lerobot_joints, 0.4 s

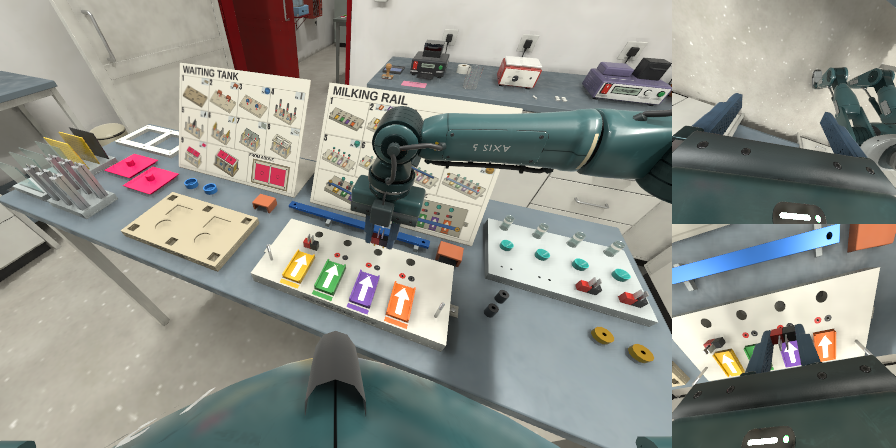R joints 96 29 -99 101 -86 83 93, 441 -85 99, 0 0 -100, -37 -93 0, 31. L joints 94 115 -72 127 -78 108 3, 217 471 206, 0 0 -100, -19 -98 0, 110. Torso joints 404. Base. Head 0 45. Camera 110 0 474, 70 0 -71, 0 -100 0
{"right_j1.pos": 95.5, "right_j2.pos": 28.9, "right_j3.pos": -99.0, "right_j4.pos": 101.3, "right_j5.pos": -86.3, "right_j6.pos": 83.0, "right_j7.pos": 93.4, "right_grip.pos": 28, "left_j1.pos": 94.0, "left_j2.pos": 114.7, "left_j3.pos": -72.2, "left_j4.pos": 126.7, "left_j5.pos": -78.3, "left_j6.pos": 108.3, "left_j7.pos": 2.5, "left_grip.pos": 100, "t1.pos": 403.7, "forward.pos": 0.0, "left.pos": 0.0, "turn_left.pos": 0.0, "pan.pos": -0.1, "tilt.pos": 45.3}

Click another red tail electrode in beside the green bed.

{"right_j1.pos": 94.2, "right_j2.pos": 16.2, "right_j3.pos": -99.7, "right_j4.pos": 92.4, "right_j5.pos": -86.1, "right_j6.pos": 81.2, "right_j7.pos": 97.2, "right_grip.pos": 19, "left_j1.pos": 94.0, "left_j2.pos": 114.7, "left_j3.pos": -72.2, "left_j4.pos": 126.8, "left_j5.pos": -78.3, "left_j6.pos": 108.3, "left_j7.pos": 2.6, "left_grip.pos": 100, "t1.pos": 403.7, "forward.pos": 0.0, "left.pos": 0.0, "turn_left.pos": 0.0, "pan.pos": -0.1, "tilt.pos": 45.3}
